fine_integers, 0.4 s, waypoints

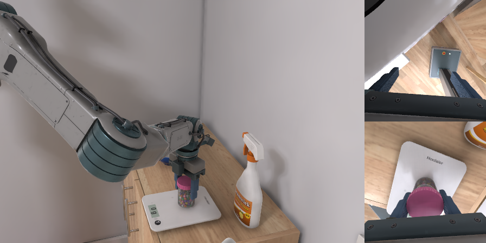R 369 -582 76, -1 0 -100, -34 -94 0, 58. L 342 338 439, 0 0 -100, 0 -100 0, 110. Camera -370 -948 678, 81 42 -41, 46 -89 1
36883,-58220,7612,-30935,5460,83,5831,34210,33791,43856,-31406,-2,34,11000

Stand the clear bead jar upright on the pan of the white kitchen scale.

36801,-58239,7056,-30930,5461,102,10475,34211,33804,43857,-31411,-2,18,11000
